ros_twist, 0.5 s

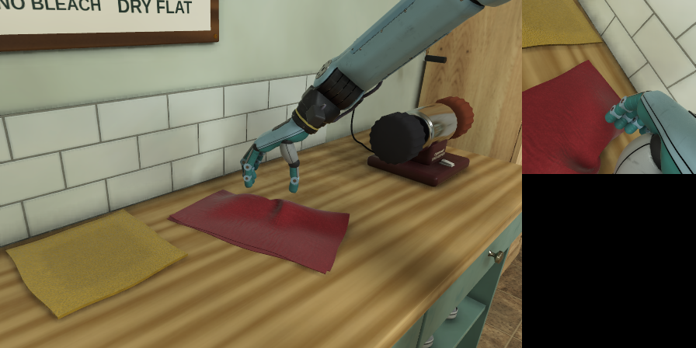R 692 -544 953, 1 0 -100, 97 -23 1, 74, tips 15 2 125, 21 91 126, 4 91 126, -12 91 122, -28 93 108. Camera 710 195 1285, 0 -92 -39, -100 -2 3

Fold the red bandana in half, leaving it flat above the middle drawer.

twist: {linear: {x: 0.005, y: -0.017, z: -0.059}, angular: {x: 0.00, y: -0.01, z: -0.39}}
gripper: {position: 0.074}
thumb: {thumb_x: 0.000, thumb_y: 0.000, thumb_z: 0.000}
index: {index_x: 0.000, index_y: 0.000, index_z: 0.000}
middle: {middle_x: 0.000, middle_y: 0.000, middle_z: 0.000}
ring: {ring_x: 0.000, ring_y: 0.000, ring_z: 0.000}
little: {little_x: 0.000, little_y: 0.000, little_z: 0.000}
